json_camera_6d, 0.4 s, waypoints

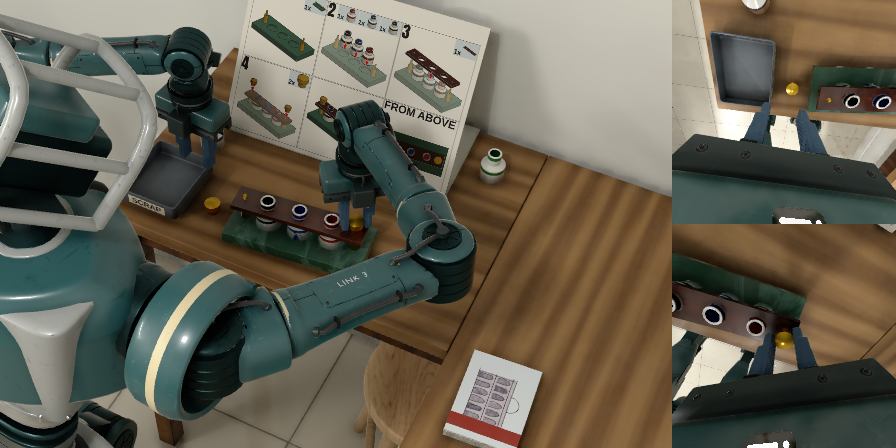R 31 -7 1761, -2 65 76, 98 -13 13, 26. L -221 -111 1785, -2 66 75, 85 41 -33, 37. Base. Camera 1412, 2 -65 -76
{"right": {"position": [0.031, -0.007, 1.761], "rotation": [-0.184, -0.747, 0.639, 0.983, -0.127, 0.135], "gripper": 0.026}, "left": {"position": [-0.221, -0.111, 1.785], "rotation": [0.524, -0.635, 0.568, 0.852, 0.409, -0.328], "gripper": 0.037}, "base": [0.000, 0.000, 0.000]}

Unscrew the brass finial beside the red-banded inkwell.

{"right": {"position": [0.031, -0.007, 1.761], "rotation": [-0.423, -0.692, 0.585, 0.906, -0.308, 0.290], "gripper": 0.021}, "left": {"position": [-0.221, -0.111, 1.785], "rotation": [0.524, -0.635, 0.568, 0.852, 0.409, -0.328], "gripper": 0.037}, "base": [0.000, 0.000, 0.000]}
